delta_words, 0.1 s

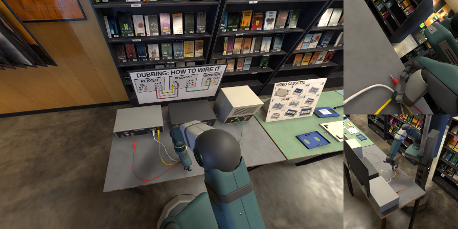R 75 745 201, -8 100 -5, 46 -1 -89, 11, tips 17 28 107, 17 66 108, 7 44 74. Base. Head 57 51. Camera 750, 0 78 62, 100 0 0

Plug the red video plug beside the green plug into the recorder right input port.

R down 6 tipaway 0t500500500i500500500m500500500 B500500500
